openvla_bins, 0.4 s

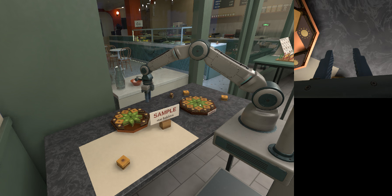R 9 9 1052, 5 90 44, 40 -42 81, 35. Base. Camera 1415, -6 -90 -44

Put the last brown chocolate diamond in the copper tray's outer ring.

179 100 169 132 172 149 102 128 128 128
